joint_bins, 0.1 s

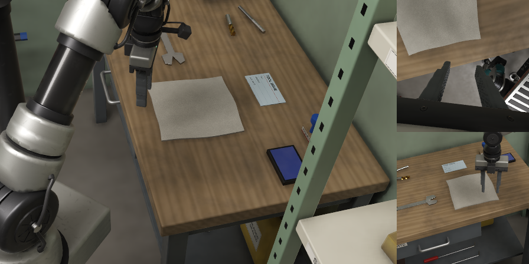R joints -80 36 24 98 -18 48 91, -53 519 942, -2 3 -100, 35 -93 -3, 50. Torso joints 215. Camera 458 -349 1868, -26 64 -72, 88 47 9

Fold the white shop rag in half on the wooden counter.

135 135 129 122 126 129 113 100 128
